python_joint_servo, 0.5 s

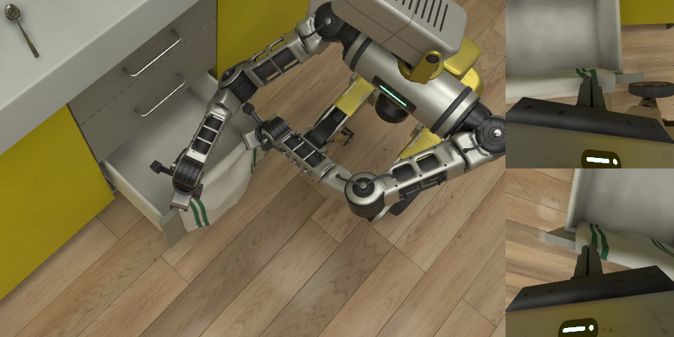R joints 45 26 -37 70 35 -97 80, 542 -271 401, 7 -12 -99, -86 -50 0, 2. L joints 72 -21 -110 73 82 -46 -12, 263 -265 397, -12 -44 -89, -96 29 -1, 2. Torso joints 7. Camera 829 137 1765, -33 -22 -92, -68 73 6
right.servo_j([0.792, 0.447, -0.647, 1.226, 0.608, -1.696, 1.404])
right.gripper.move(0.002)
left.servo_j([1.263, -0.360, -1.912, 1.268, 1.439, -0.810, -0.204])
left.gripper.move(0.002)
torso.move(0.007)

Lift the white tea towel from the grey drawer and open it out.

right.servo_j([0.783, 0.482, -0.629, 1.203, 0.619, -1.668, 1.358])
left.servo_j([1.256, -0.363, -1.916, 1.262, 1.442, -0.810, -0.209])
